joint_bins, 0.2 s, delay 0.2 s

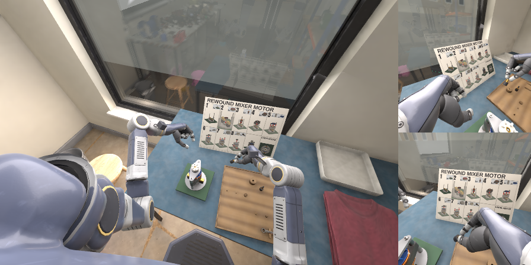R joints -28 5 17 104 21 -65 19, 471 -19 180, -1 56 -83, 100 2 0, 0, tips 15 37 125, 16 54 126, 6 44 68, -10 42 61, -21 40 55. L joints 31 17 -4 92 53 -92 -19, 469 207 199, -11 -60 -79, -97 25 -5, 17, tips 15 -24 124, 15 -69 126, 6 -44 74, -10 -40 66, -21 -39 60. Torso joints 708. Base. Camera 105 27 764, 60 22 -77, 34 -94 0

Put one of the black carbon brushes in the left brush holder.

112 137 133 113 133 146 138 0 128 129 127 128 127 128 128 128 127 128 128 128 128 128 128 123 126 129 126 131 140 143 45 128 128 128 128 128 128 128 128 128 128 128 128 128 128 128 128 128 128 128
